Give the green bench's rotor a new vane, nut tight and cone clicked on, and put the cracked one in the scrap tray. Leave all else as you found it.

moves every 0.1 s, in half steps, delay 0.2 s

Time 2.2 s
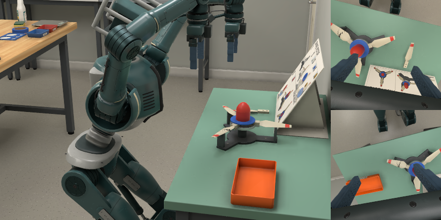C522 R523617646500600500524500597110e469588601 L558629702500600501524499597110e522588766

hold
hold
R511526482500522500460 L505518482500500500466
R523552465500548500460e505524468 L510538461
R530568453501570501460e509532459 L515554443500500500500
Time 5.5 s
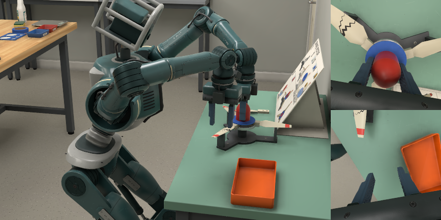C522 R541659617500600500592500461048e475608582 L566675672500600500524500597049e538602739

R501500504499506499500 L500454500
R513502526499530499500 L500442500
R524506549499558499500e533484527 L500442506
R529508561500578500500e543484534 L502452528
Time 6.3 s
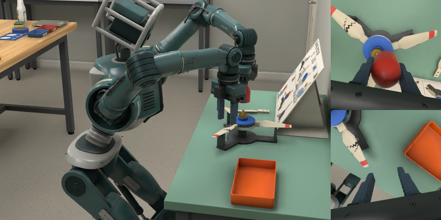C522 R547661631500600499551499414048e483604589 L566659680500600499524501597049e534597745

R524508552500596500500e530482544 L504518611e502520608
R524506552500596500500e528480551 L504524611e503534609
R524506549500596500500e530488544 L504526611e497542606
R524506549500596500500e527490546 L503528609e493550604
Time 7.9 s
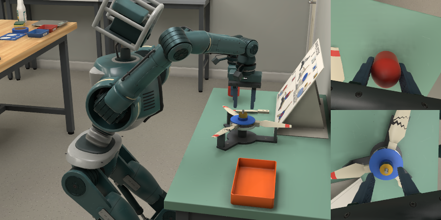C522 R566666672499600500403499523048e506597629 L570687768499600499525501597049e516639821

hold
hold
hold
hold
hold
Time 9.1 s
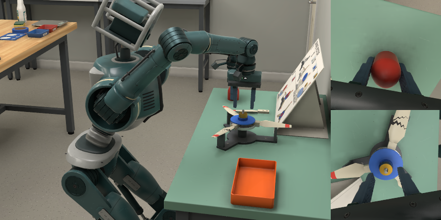C522 R566666672499600501403499522048e506597629 L570694771500600500524500597049e514642822

R498528504500544500500
R500528503500532500500
R501526501500516500460
R500518500500506500460
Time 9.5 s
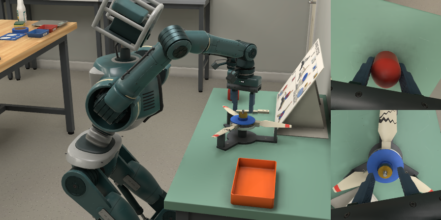C522 R566671672500600499413500549048e506596632 L570694771500600500524500597049e514642822

R500506500500502500460
R501500501500500500466
hold
hold
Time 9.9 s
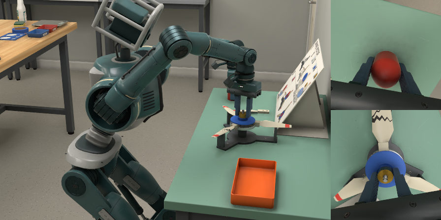C522 R566674672500600499417501556029e506596633 L570694771500600500524500597049e514642822

R498498504500492500500
R500498503500450500500
R500498503500404500500
R500498503500382500500
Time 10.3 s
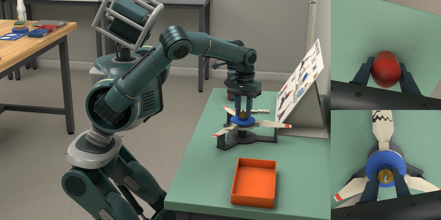C522 R566674672500600499416501555029e506596633 L570694771500600500524500597049e514642822

R500500503500378500500
R500500503500378500500
R501500501500378500500
R501500501500380500500e512526478
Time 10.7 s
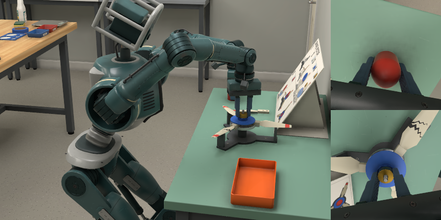C522 R566674672501600499402501480028e509601626 L570694771500600500524500597049e514642822

R501500501500380500500
R501500501500380500500
R501500501500378500500
R503500503500378500500
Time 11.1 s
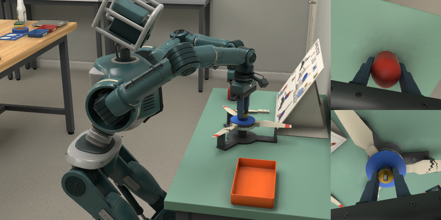C522 R566674672501600500454500411028e512607620 L570694771500600500524500597049e514643822

R503500503500378500500e512524489
R503500503500378500500
R503500503500380500500
R501500504500380500500
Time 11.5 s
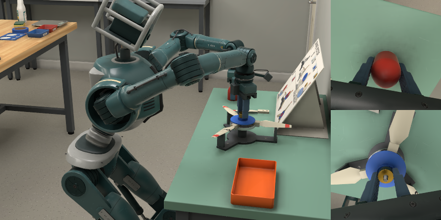C522 R566674672500600501540500409028e515613616 L570694771500600500524500597049e514643822

R501500504500378500500
R501500504500378500500e510520496
R501500504500378500500
R501500504500378500500
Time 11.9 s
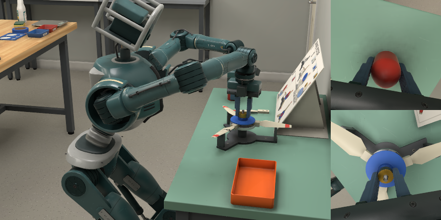C522 R566674672500600501596500474028e517619614 L570694771500600500524500597049e514643822

R500500503500380500500
R498500504500378500500
R498500504500378500500e506514500
R498500504500378500500
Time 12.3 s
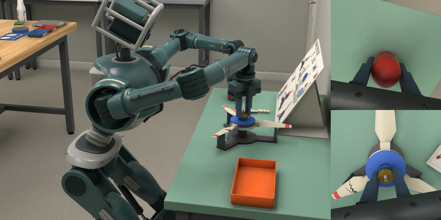C522 R566674672500600500581500558028e519624613 L570694771500600500524500597049e514642822

R500500503500378500500
R499500501500378500500
R499500501500388500500
R499500501500430500500
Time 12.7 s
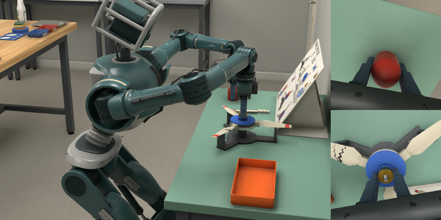C522 R566674672500600500505500600028e521627613 L570694771500600500524500597049e514642822

R499500501500474500500
hold
hold
R499500501499500501514
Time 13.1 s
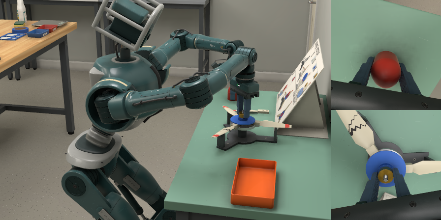C522 R566674672500600500453500588028e521630613 L570694771500600500524500597049e514642822

hold
hold
hold
R500500500500508500500
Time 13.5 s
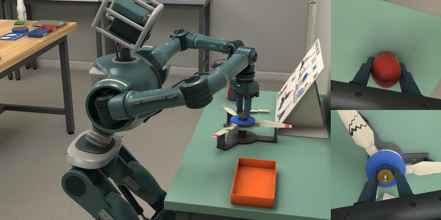C522 R566674673500600499453500588033e521630613 L570694771500600500524500597049e514642822

R500500500500550500500e496490498
R500500500500594500500
R501500501500616500500
R503502500500620500500e493482501
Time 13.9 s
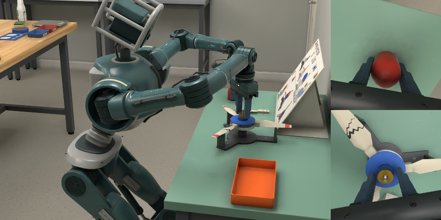C522 R566674673500600499459501591042e521629613 L570694771500600500524500597049e514642822

R501500501501620499500
R500500500500620500500
R500500500500620500500
R501500501500620500500e491478503
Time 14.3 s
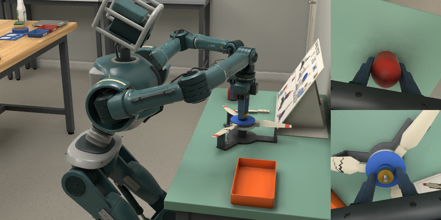C522 R566674672499600500541501591042e520625613 L570694771500600500524500597049e514642822

R500500503500620500500
R501500501500620500500
R500500500500620500500e488474505
R500500500500622500500
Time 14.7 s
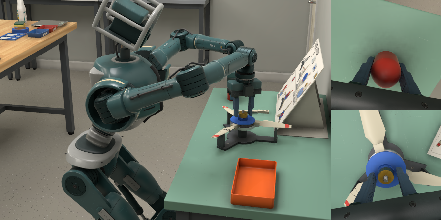C522 R566674673500600500599500515042e518621614 L570694771500600500524500597049e514642822

R501500501500620500500
R501500501500620500500
R500500500500620500500e487470512
R500500500500620500500
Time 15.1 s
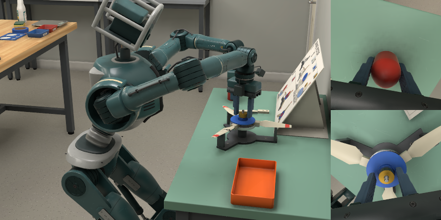C522 R566674673500600501574500433042e516616615 L570694771500600500524500597049e514642822

R501500501500620500500
R501500501500620500500
R501498501500620500500
R500500500500620500500e484468523
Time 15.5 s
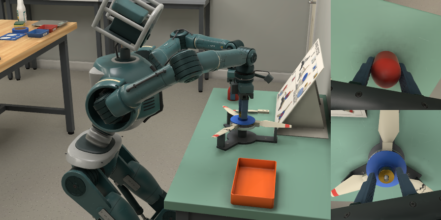C522 R566674672500600500494500400042e514610618 L570694771500600500524500597049e514642822

R500500500500620500500
R500500500500620500500
R501500501500620500500
R501500501500620500500
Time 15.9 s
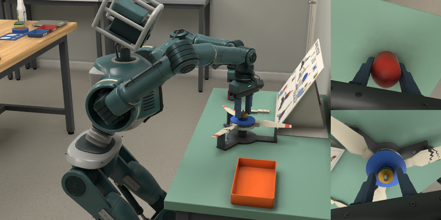C522 R566674672501600500418501442042e511604623 L570694771500600500524500597049e514642822

R500500503501620501500
R500500500501610501500
R500500500500570500500
R501500501500526500500
